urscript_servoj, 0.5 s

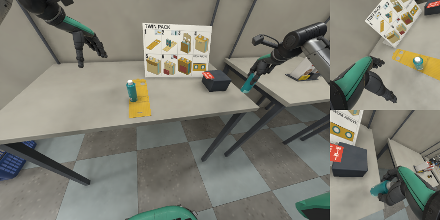R joints 60 69 -22 88 50 -86 36, 576 -534 120, 0 0 -100, 82 -57 0, 32, tips 16 20 124, 24 66 125, 6 68 126, -9 40 59, -21 39 53. L joints 94 27 -41 68 63 -91 -1, 678 161 193, -5 0 -100, -87 50 4, 96, tips 15 12 123, 21 -106 124, 4 -106 125, -13 -107 122, -28 -104 102. Torso joints 156. Base. Head -12 32. Camera 193 -18 376, 68 -17 -72, -19 -98 5
servoj([1.0491, 1.2107, -0.3769, 1.5330, 0.8765, -1.4959, 0.6356]) # right
rq_move(170) # right
set_thumb([0.016, 0.020, 0.124]) # right
set_index([0.024, 0.066, 0.125]) # right
set_middle([0.006, 0.068, 0.126]) # right
set_ring([-0.009, 0.040, 0.059]) # right
set_little([-0.021, 0.039, 0.053]) # right
servoj([1.6321, 0.4627, -0.7223, 1.1912, 1.0936, -1.5820, -0.0110]) # left
rq_move(0) # left
set_thumb([0.015, 0.012, 0.123]) # left
set_index([0.021, -0.106, 0.124]) # left
set_middle([0.004, -0.106, 0.125]) # left
set_ring([-0.013, -0.107, 0.122]) # left
set_little([-0.028, -0.104, 0.102]) # left
set_torso([0.156])
set_base([0.000, 0.000, 0.0000])
set_head([-0.2011, 0.5592])

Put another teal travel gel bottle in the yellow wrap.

servoj([1.0772, 1.2003, -0.3792, 1.5335, 0.8693, -1.5236, 0.6299]) # right
rq_move(210) # right
set_thumb([0.017, 0.048, 0.116]) # right
set_index([0.022, 0.055, 0.122]) # right
set_middle([0.006, 0.053, 0.120]) # right
set_ring([-0.010, 0.042, 0.056]) # right
set_little([-0.021, 0.041, 0.051]) # right
set_base([0.000, 0.000, 0.0002])
